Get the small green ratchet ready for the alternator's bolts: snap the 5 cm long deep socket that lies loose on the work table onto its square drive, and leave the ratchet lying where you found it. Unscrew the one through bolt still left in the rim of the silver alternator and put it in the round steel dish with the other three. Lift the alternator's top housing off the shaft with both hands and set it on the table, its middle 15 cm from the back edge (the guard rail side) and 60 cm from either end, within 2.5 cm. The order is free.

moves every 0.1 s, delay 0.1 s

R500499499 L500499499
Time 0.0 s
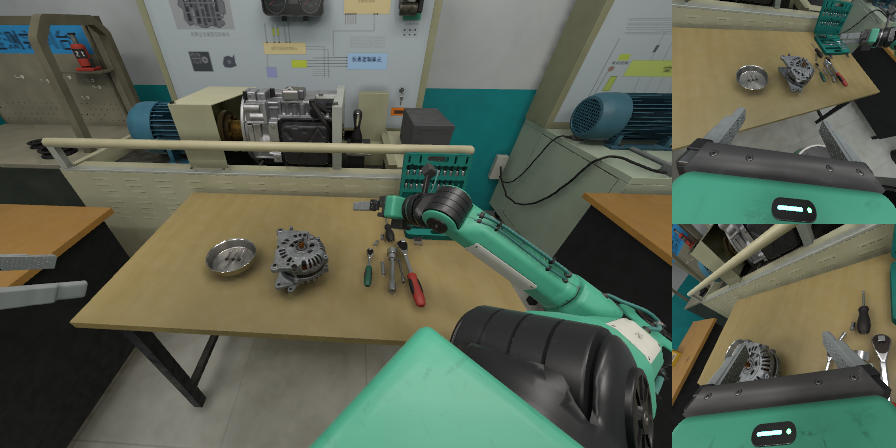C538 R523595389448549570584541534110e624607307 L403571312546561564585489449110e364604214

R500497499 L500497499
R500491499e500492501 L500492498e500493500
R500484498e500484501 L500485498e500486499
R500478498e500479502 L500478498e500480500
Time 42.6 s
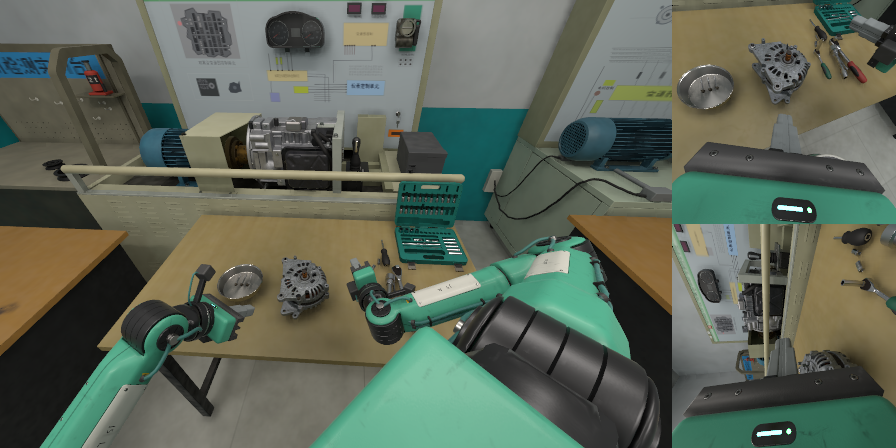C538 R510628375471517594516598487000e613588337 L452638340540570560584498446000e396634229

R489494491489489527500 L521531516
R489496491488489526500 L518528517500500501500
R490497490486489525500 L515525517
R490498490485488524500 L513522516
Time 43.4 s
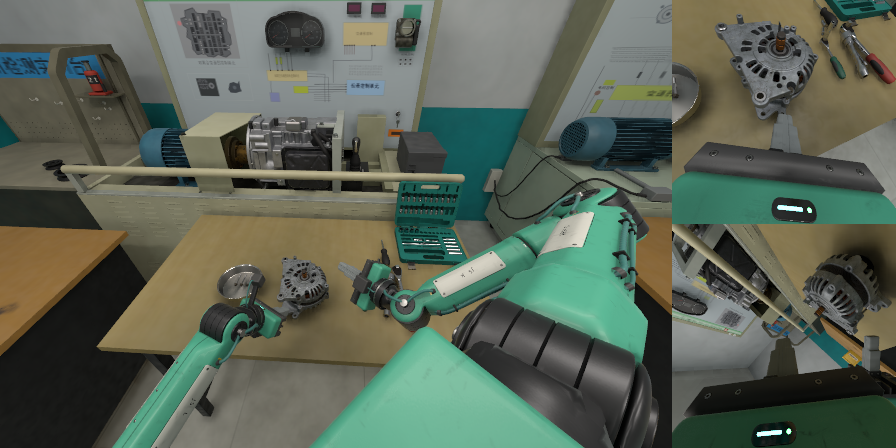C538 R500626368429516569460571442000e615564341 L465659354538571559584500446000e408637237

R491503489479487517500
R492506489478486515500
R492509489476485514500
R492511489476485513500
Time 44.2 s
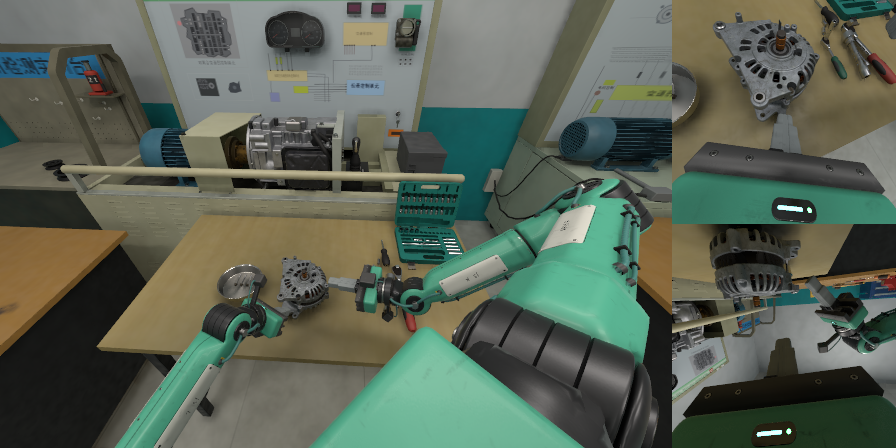C538 R493634360404510524476503403000e615567341 L465659354538571559584500446000e408637237

R499504497
hold
hold
hold
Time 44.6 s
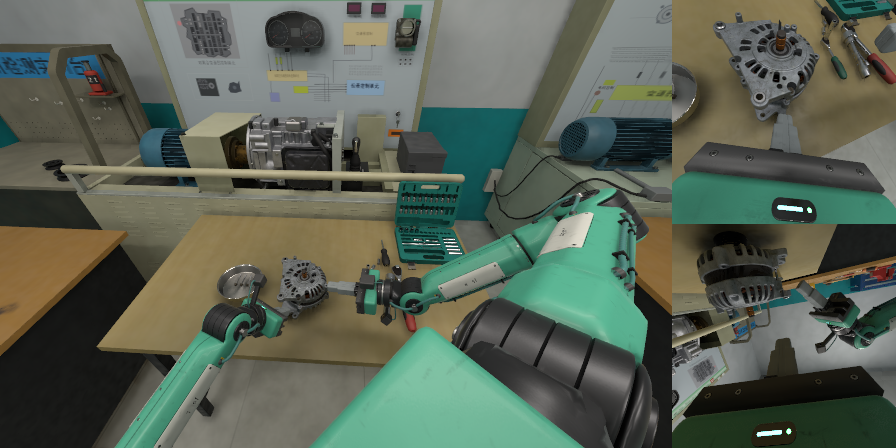C538 R493636359403510522478499403000e615568340 L465659354538571560584500446000e408637237

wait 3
R500498498 L500498498
hold
R500498499 L500498498
hold
hold
R502495501506503498538 L500499499
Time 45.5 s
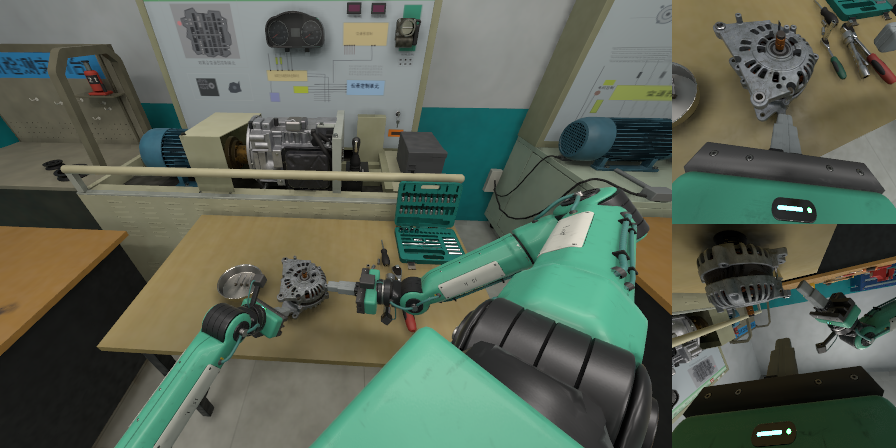C538 R493635359403511522478499403000e615568341 L465659354538571560584500446000e408637236

R504490503513507495500
R505485505518511492500
R507483508522514489500
R508484509524515487500
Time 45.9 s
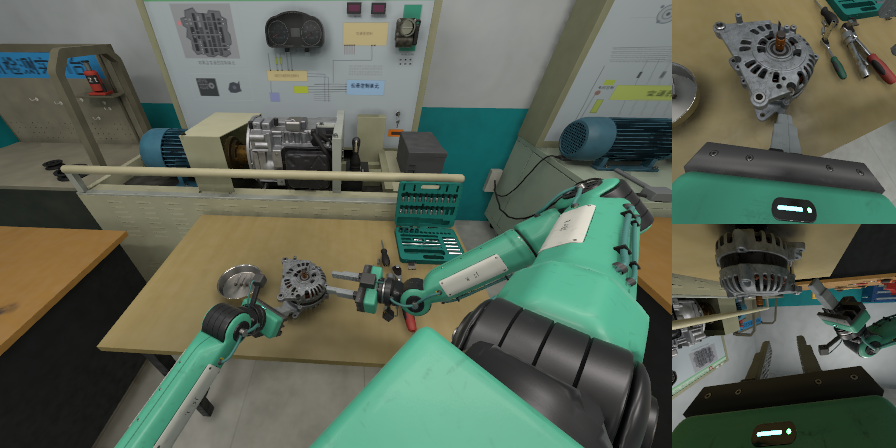C538 R494632361407512534469517407038e615563341 L465659354538571559584500446000e408637236

R509486509524514486500
R509490508523514484500
R509493508522514483500
R509495508521514481500
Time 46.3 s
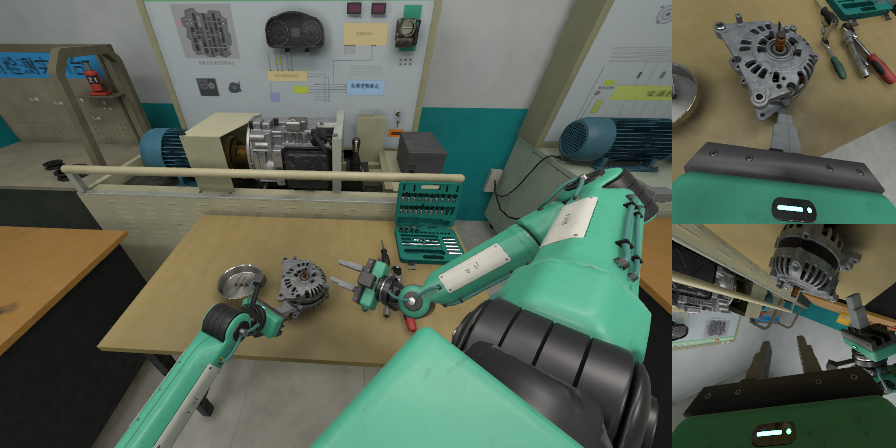C538 R498627366420515558458555428038e614560342 L465659354538571559584500446000e408637237

R510497508520514480500
R510499508519513478500
R510499508517512477500
R510499507516512476500
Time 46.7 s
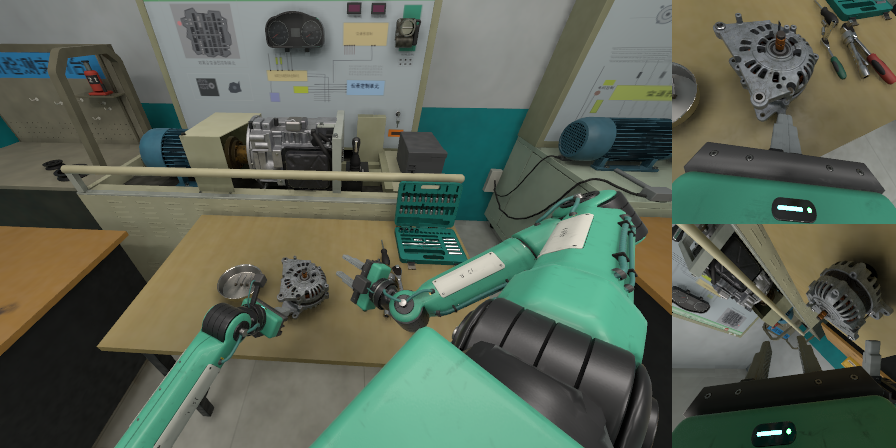C538 R503626370439516578467584457038e615570340 L465659354538571559584500446000e408637237

R510500507514512475500
R510502507513511473500
R511504506511510472500
R511507506510510472500
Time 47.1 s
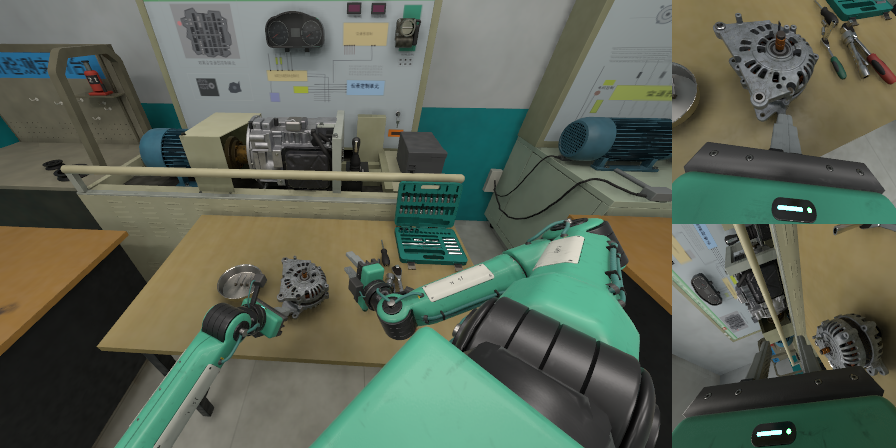C538 R507626374461518590498598480038e614584338 L465659354538571559584500446000e408637237

R511510506509510472500
R511514506506509471500
R511515506505508470500
R510516506504507470500
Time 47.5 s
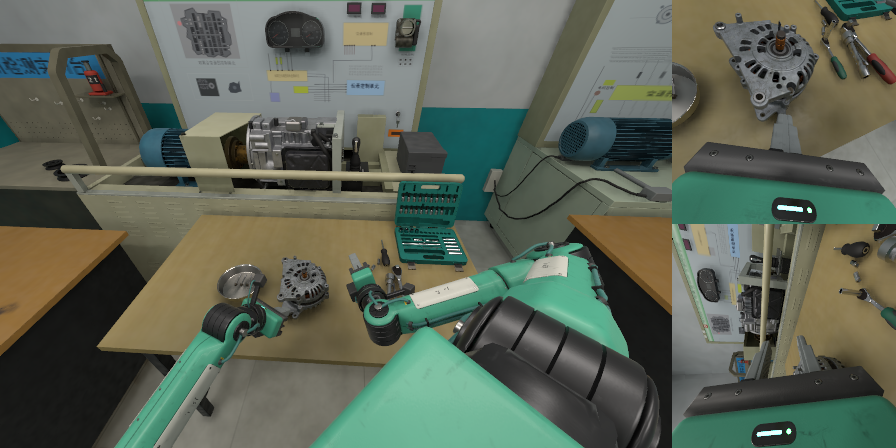C538 R512631377482519597537592489038e611596336 L465659354538571559584500446000e408637237

R510518506502506470500e487517502
R511520505500505469500e488513503
R511521505499504469500e489512502
R510522505497503470500
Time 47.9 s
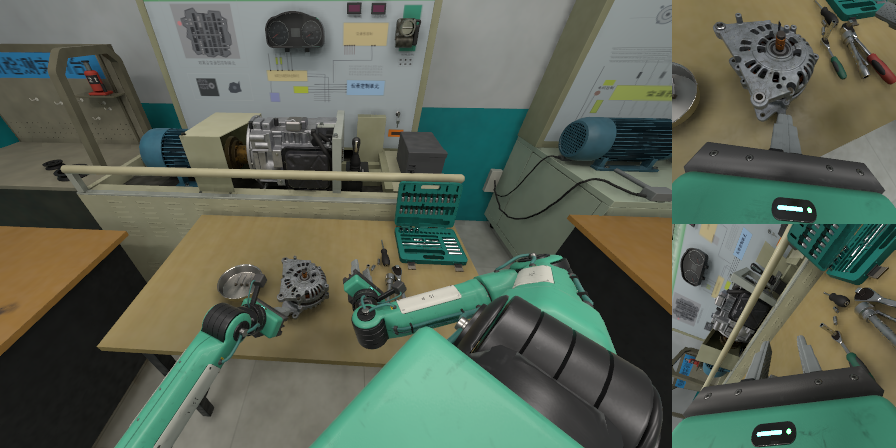C538 R517640380500519598574566487038e606604336 L465659354538571560584500446000e408637237

R509522505495502470500
R509524504493500472500
R508526504491499474500
R506528502491499480500
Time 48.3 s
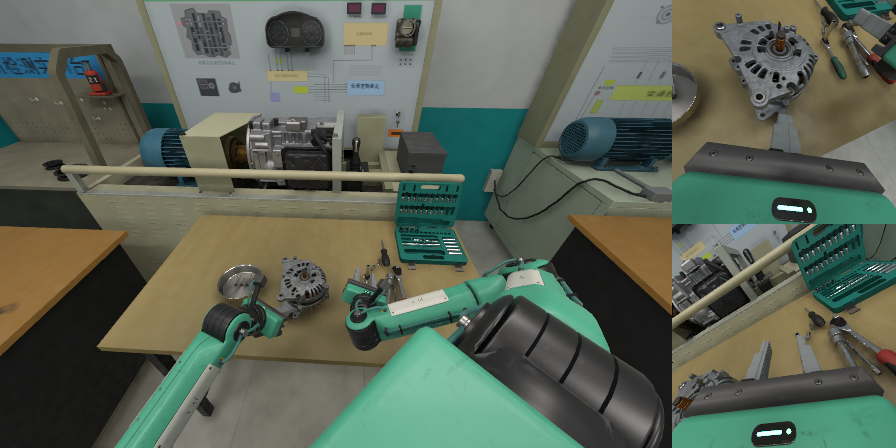C538 R521651383512523597595526482038e602608337 L465659354538571559584500446000e408637237

R504529501492499486500
R503531499493499493500
R501533497494500498500
R499528497495500500500
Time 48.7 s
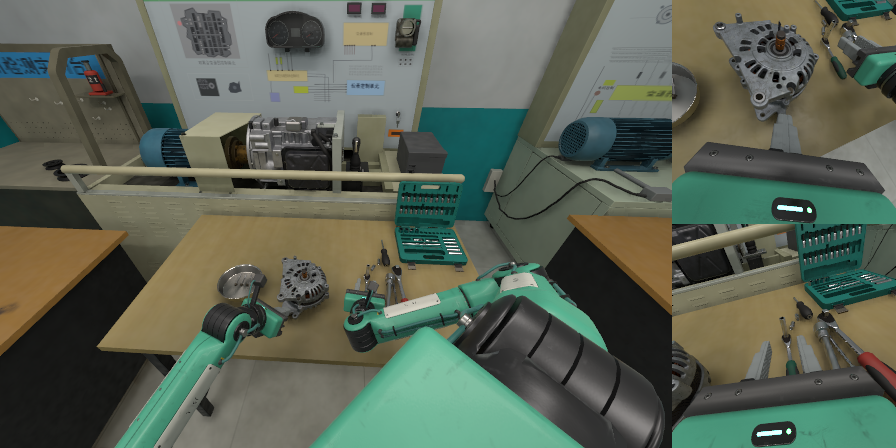C538 R523664384517531593598501482038e600611336 L465659354538571559584500446000e408637237

R499520497496500500500
R500510498
hold
hold
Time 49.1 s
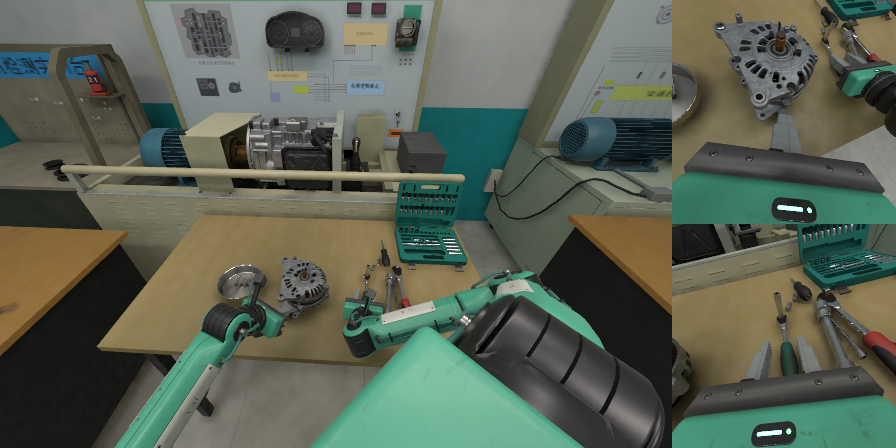C538 R523674383518536592598500481038e598615334 L465659354538571559584500446000e408637237

hold
hold
R500503496500499501500
R500507494500498501500
R501508493500497500500
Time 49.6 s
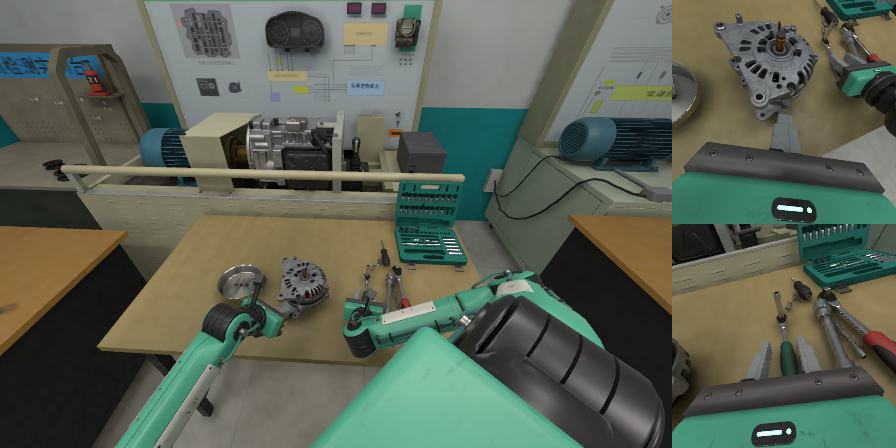C538 R523675383517537592598500482038e598615334 L465659354538571559584500446000e408637237

R501508494
R500505496
R500501497500499500500
hold
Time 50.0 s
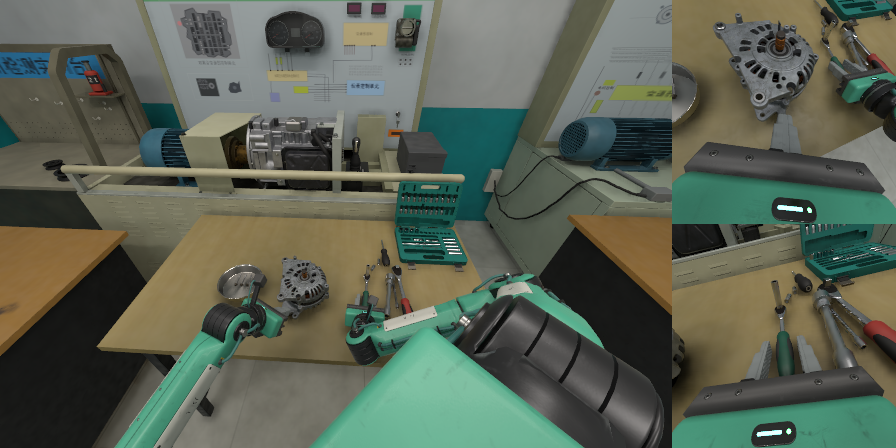C538 R523678381514537592599500485038e598616333 L465659354538571559584500446000e408637237

R500498499500500500462
hold
hold
R500499499
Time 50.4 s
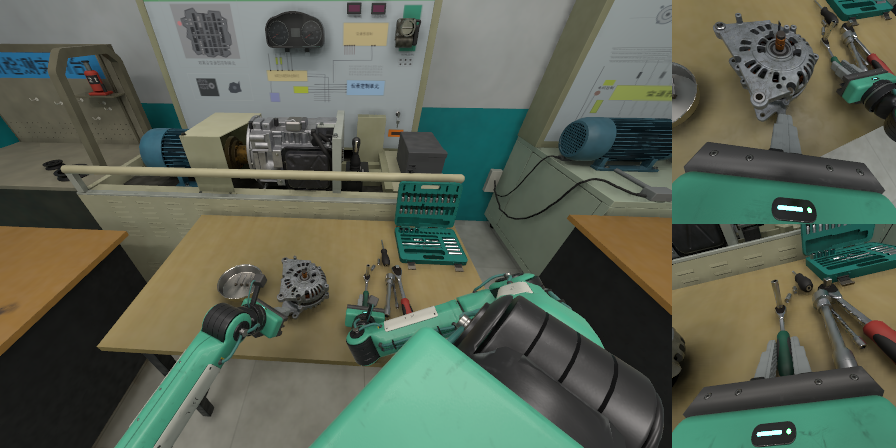C538 R523678381514537592599500485021e598616333 L465659354538571559584500446000e408637237

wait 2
R500481499
R500462499
R500454500
R499458499
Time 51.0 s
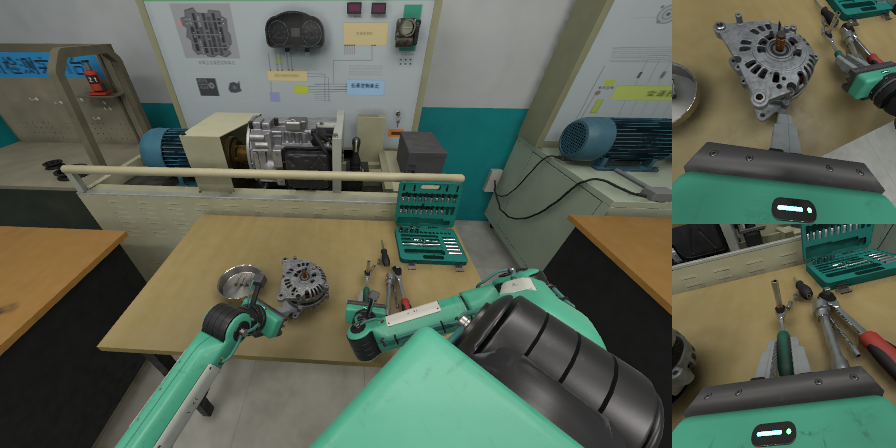C538 R523668381514538592599500485021e601609336 L465659354538571559584500446000e408637236

R499473499
R500490500
hold
hold
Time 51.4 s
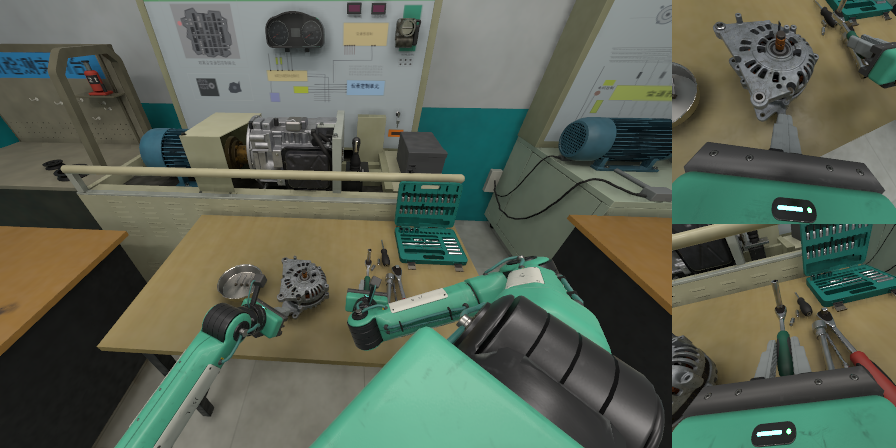C538 R523659381514537592599500485021e603606337 L465659354538571560584500446000e408637237

hold
R497491497504501507500 L500496498501500500536
R494483496506502516500e502496501 L500493498502500499500e502502499
R492475494508502523500 L500491498503500498500e502502498
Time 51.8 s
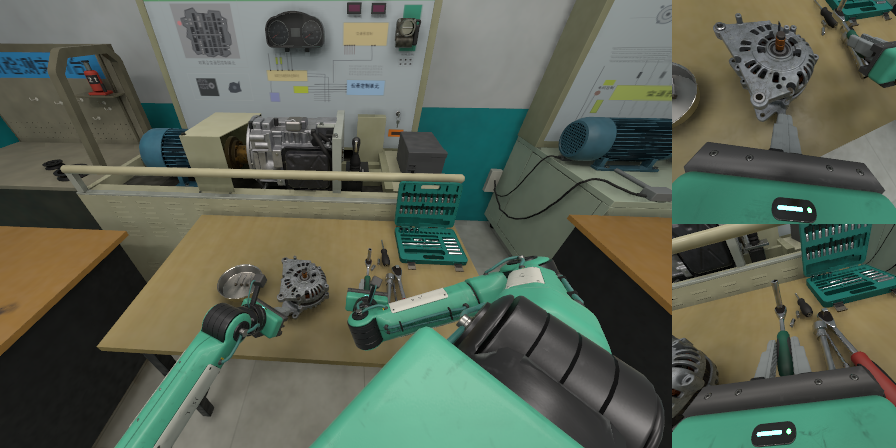C538 R522657381512535593598508484021e603606337 L465658354539570560584500446017e408637236

R491469494510502529500 L500489498503500498500e500501498
R490467494510501531500 L499487498503500498500
R489467494509499532500 L499487498503500498500
R489468493507497532500 L499488498503500498500
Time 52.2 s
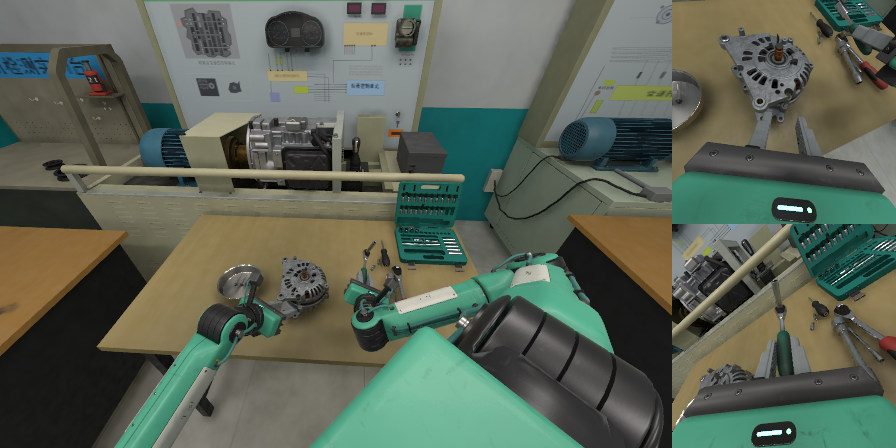C538 R519646379502527596588546485021e606603337 L465654354540567563584500446036e408638235

R489469493505495532500 L500489498503500498500
R488470494504493532500 L500488498504500498500
R488472493503491532500 L500488498504500498500
R489475493501489531500 L500488498503500498500
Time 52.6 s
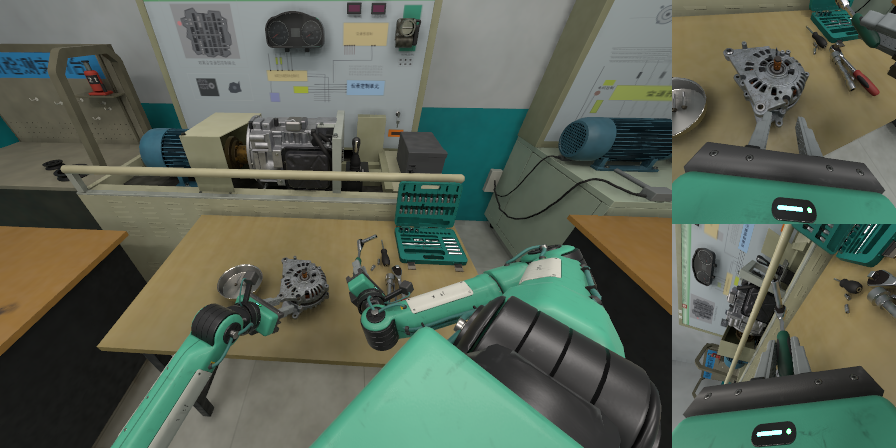C538 R514633377485516597556583495021e610596336 L465649353542562566584500446036e407638234

R489477493499488531500 L500488498503500498500
R489480493496487530500 L500488498503500498500
R489484492495486529500 L500488498503500498500
R489488492494485529500 L500487498503500498500
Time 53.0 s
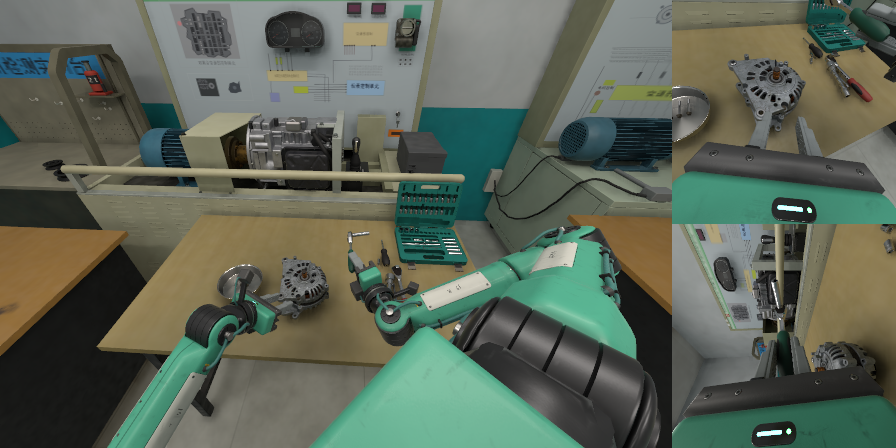C538 R509623374462506592513599499021e614584338 L465645353544558568584500446036e407638232

R490492492492484528500 L500488497503500498500
R491495492490483526500 L499490498503500499500
R491497491488482525500 L499492498502500499500
R491497491487481525500
